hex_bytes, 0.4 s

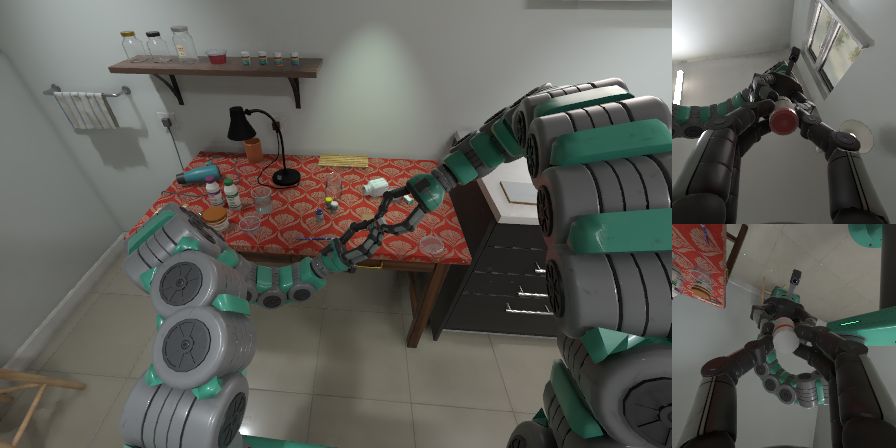R 115 458 515, -76 62 -18, 42 26 -87, 18, tips 0 -18 145, 12 18 146, -12 16 146. L 89 480 511, 76 -62 19, -23 1 97, 18, tips 0 18 149, 12 -17 148, -12 -16 147. Camera 738, 0 67 74, 100 0 0

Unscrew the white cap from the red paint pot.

80C7CC7FF800800800FA2800800800800800800800800800805800803800800800FB5800800800800800800800800800
